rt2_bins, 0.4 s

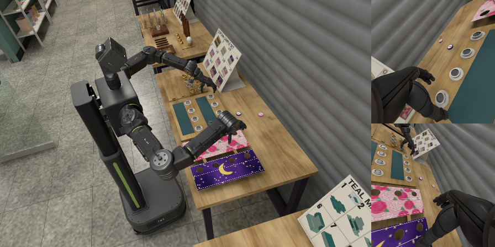R 469 -422 197, 0 0 -100, 82 57 0, 81, tips 13 -10 103, 18 89 104, 3 89 105, -11 90 102, -24 88 86. L 596 94 61, 1 0 -100, -85 52 -1, 67, tips 12 1 104, 20 -79 105, 5 -79 105, -8 -34 55, -18 -33 50. Base. Camera 46 -1091 1065, 21 69 -70, 91 -40 -13

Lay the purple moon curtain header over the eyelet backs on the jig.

0 128 128 128 128 128 128 0 128 128 128 128 128 128 128 128 128 128 128 128 128 128 128 126 127 131 128 128 130 41 128 128 128 128 128 128 128 128 128 128 128 128 128 128 128 128 128 128
